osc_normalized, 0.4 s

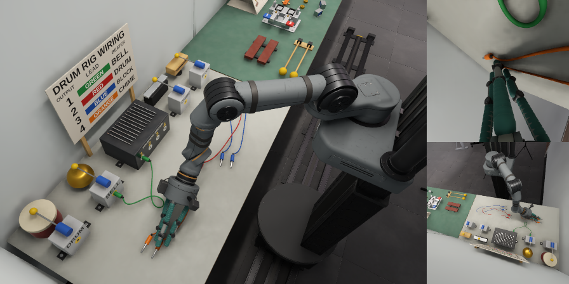R 444 559 23, -4 81 -59, 3 -58 -81, 26. Base. Camera 220 772 980, 22 -53 -82, -89 -46 7

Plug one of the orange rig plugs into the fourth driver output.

[-0.002, 0.001, -0.011, 0.000, -0.007, 0.002, 1.00, 0.000, 0.000, 0.000]
